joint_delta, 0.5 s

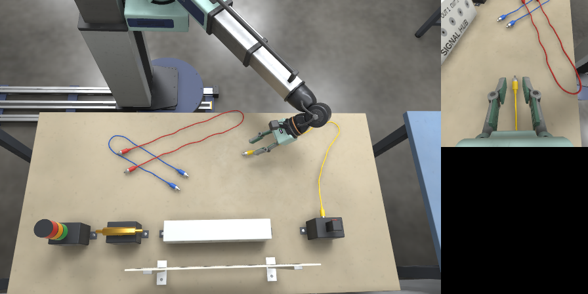R joints 49 87 149 149 -45 -107 110, 382 -614 64, -73 -20 -65, -26 96 0, 31. Torso joints 623. Camera 189 -983 1073, 7 34 -94, 100 -2 6

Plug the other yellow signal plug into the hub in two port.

R507469500500510523520500
